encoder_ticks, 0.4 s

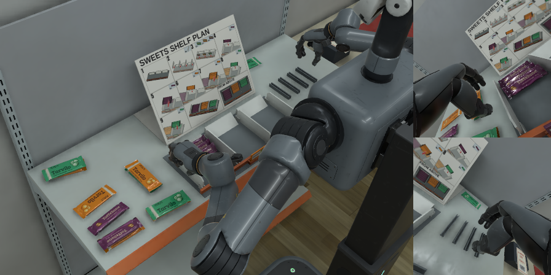R joints -20 69 -1 130 40 -56 39, 468 -372 154, 0 0 -100, 100 0 0, 42, tips 17 17 124, 26 76 125, 6 76 125, -13 40 67. L joints -24 71 -35 131 -35 -43 93, 411 247 95, 35 0 -94, -94 2 -35, 46, tips 17 -16 123, 26 -78 124, 6 -79 125, -13 -40 66. Torso joints 798. Base. Camera -307 838 1194, 50 -47 -73, -66 -75 3
1815,2837,2040,3523,2503,1416,2489,42,17,17,124,26,76,125,6,76,125,-13,40,67,1780,2850,1647,3543,1647,1554,3109,46,17,-16,123,26,-78,124,6,-79,125,-13,-40,66,798,0,0,2048

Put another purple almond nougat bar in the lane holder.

1814,2837,2041,3524,2503,1415,2490,42,17,17,124,27,76,125,6,75,124,-13,40,66,1524,3046,1952,3471,1751,1779,3230,46,17,-15,123,26,-78,124,6,-79,125,-13,-40,66,798,0,0,2048
